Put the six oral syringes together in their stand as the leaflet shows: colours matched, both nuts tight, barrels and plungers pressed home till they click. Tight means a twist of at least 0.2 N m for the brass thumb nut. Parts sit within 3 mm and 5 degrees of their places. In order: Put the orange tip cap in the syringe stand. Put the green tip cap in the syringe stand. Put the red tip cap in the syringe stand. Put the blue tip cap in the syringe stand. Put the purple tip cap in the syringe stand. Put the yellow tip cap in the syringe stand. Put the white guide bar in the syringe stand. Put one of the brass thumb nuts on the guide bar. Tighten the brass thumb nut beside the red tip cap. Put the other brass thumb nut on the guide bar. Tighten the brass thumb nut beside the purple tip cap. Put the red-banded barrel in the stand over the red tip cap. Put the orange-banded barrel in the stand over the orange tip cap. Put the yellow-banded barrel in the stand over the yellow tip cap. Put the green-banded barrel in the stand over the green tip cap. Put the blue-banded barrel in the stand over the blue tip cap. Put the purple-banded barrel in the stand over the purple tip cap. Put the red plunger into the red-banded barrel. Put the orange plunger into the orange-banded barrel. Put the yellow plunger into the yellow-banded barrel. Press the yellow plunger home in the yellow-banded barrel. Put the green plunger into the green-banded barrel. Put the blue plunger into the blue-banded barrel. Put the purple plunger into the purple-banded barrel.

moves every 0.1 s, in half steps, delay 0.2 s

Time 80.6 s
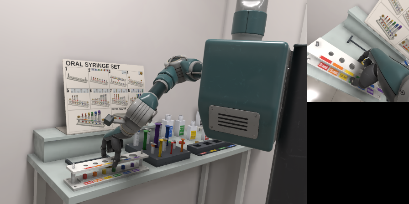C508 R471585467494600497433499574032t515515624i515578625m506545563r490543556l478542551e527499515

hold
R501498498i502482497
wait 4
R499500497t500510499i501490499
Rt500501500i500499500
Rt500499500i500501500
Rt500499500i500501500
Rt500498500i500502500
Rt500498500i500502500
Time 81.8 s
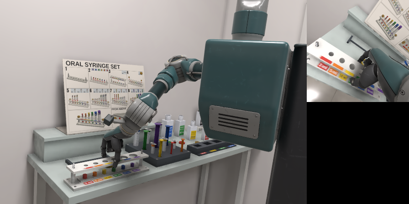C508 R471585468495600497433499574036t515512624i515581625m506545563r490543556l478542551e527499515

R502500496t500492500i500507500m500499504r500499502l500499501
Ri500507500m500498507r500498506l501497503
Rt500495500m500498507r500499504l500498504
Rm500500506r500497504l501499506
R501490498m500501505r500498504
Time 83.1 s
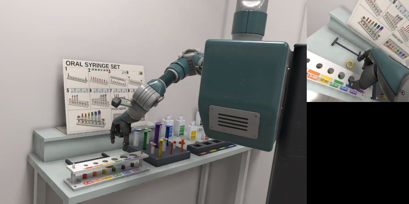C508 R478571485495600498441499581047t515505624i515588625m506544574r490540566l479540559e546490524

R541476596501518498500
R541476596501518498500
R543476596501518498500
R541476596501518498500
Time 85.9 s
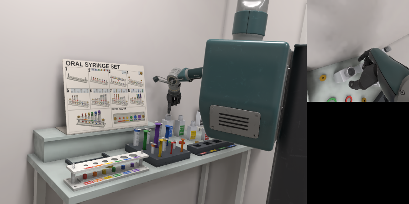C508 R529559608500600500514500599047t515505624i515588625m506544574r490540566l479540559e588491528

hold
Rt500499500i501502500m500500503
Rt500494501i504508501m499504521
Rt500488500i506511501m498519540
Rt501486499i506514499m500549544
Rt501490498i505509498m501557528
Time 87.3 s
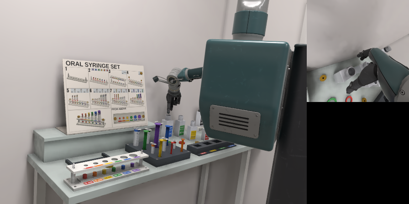C508 R529559608500600500514500599083t515496624i523595626m506593625r490540566l479540559e588491528

Ri500489500m500488500
Rt499503498i500489500m500490500
Rt499508499i500491500m500495500
Rt500511500i500495500m500497500
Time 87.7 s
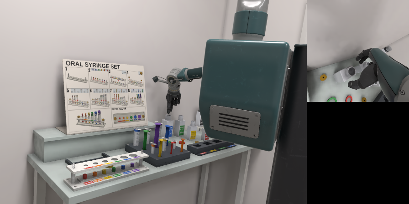C508 R529559608500600500514500599063t515504625i523583626m506580625r490540566l479540559e588491528

Rt500501500i500499500m500498500
Rt501506500i500495499m500495499r500500499l500500499
Rt501516498i499490499m500491498r500500497l500500497
Rt500505500i501500500m500501500r500500501l500499501
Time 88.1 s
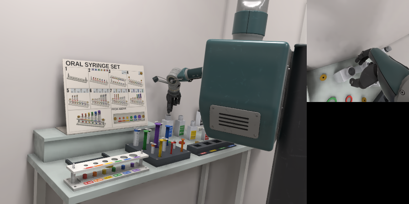C508 R529559608500600500514500599046t515514624i523575625m506574625r490540565l479540559e588491528

Ri501504500l500500501
Rr500500502l500500502
R500504496i500502500
R500514496502502501500
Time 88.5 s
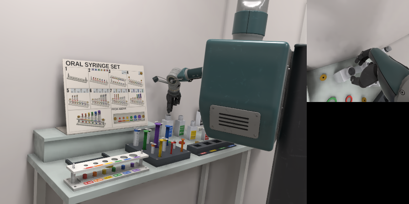C508 R529559608500600500514500599045t515517624i524577625m506576625r490540566l478539560e588491528

R499524493
R499528493
R500526496t500506500i500495500m500495500
R500522496
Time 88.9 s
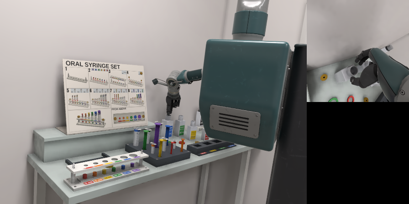C508 R529565607500600500515500599045t515517624i524577625m506576625r490540566l478539560e587493528

R500514496t500505500i500495500m500495500
R502506496t500505500i500496500m500495500
Rt500504500i500496500m500495500
Rt500504500i500496500m500495500
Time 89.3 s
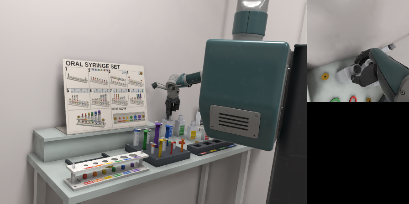C508 R529568608500600500515500599031t515524625i524570625m506569625r490540566l478539560e586494529

Rt500500499i500496500m500495500
Ri500496500m500501500
R500488496t500507499i499499500m500498499
R500468496t501516497i499497499m500495498r500500498l500500498
R507462504t501517496i499496498m500493497r500500497l501500497
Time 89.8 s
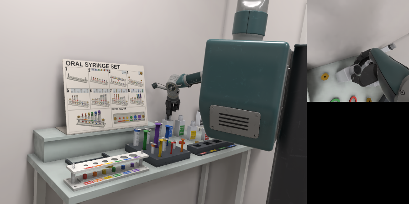C508 R529568608500600500515500599029t515523624i524567625m506567625r490540566l478539560e586493529

R519472520t501514496i499494498r500500497
R528492529t501515496i499492498m500491497r500500497l501501497
R525512530t501517496i499491498r500500497
R519516520t501519495i499490498m500490497r500500497l500500498
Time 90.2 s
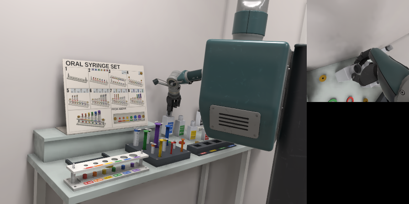C508 R531562611500600500515500599026t515527624i524568625m506567625r490540563l479539557e587493528

R510508508i499491498r500500497l500500498
Rl500500498
Rm499490496r500501497l500501498
hold
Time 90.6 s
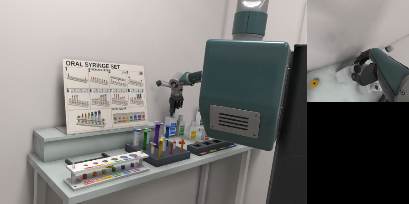C508 R534565615500600500514500599025t515527624i524567625m506567625r490540559l479540553e585494529

hold
R500498496m500490496r499501499l500501499
R500502496
R499506493
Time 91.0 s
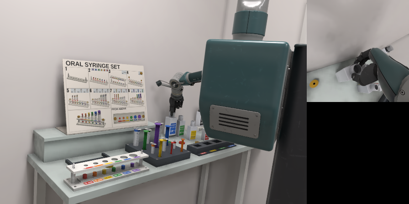C508 R534565615500600500515500599025t515527624i524567625m506567625r490541557l478541552e585494529

R499506493r500502499l500500499
R499506493
R500506496
R500506496
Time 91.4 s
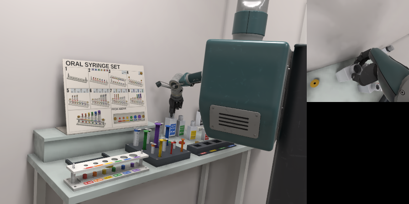C508 R534566614500600500514500599025t515527624i524567625m506567625r490542556l478542551e585494529

R502506496
R500506496
R500496496
R502496496
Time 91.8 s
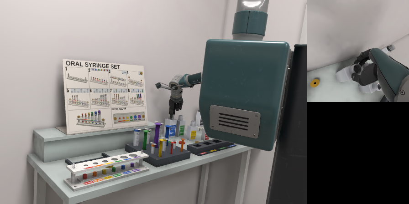C508 R534568614500600500514500599025t515527624i524567625m506566625r490543556l478542551e585495529

hold
hold
hold
hold
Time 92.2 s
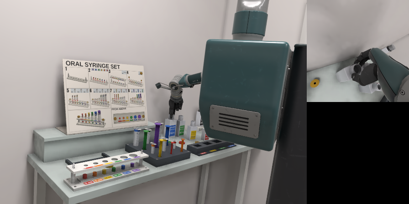C508 R534568614500600500515500599025t515527624i524567625m506567625r490543556l478542551e585495529

R500498496t501517495m500491497
Rt500508498i499496499m500496499
R500498496500498500500t500499500i500501500m500501500
hold
Rt500499500i500502500m500502500
Rt500498500i500502500m500502500
Rt500496500i500504500m500504500
Rt500492500i500507500m500507500r500498504l501499504
Rr500499504l500499503
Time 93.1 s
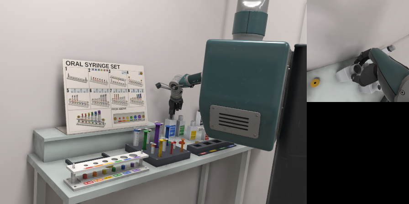C508 R534568614500600500514500599031t515524624i524570625m506570625r490543556l478542551e585495529

Rm500504500r500498506l501498506
Rr500500504l500499503
Rr500500503l500500503
Rr500500502l500500502
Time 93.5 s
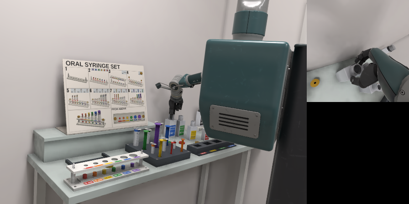C508 R534568614500600500514500599045t515517624i524577625m506576625r490541562l478539556e585495529

R502486496r500500502
R500470496t500502500i500499500m501499500r500499503l501499502
R489462487500504504500t500505500i500495500m501495500
R474466477499510511500t500505500m500495500
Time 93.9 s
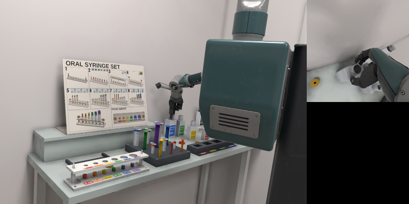C508 R534566614500600500514500599045t515516624i524577625m506577625r490541564l478539558e585494529

R457480465495516518500i499498500m500499500
R444496456494518524500t500499500i500499500m500499500
R439518453493520526500t500503500i500498500m500498500
R443538455494520524500t501509498i500495499m500494498r500500498l500501498
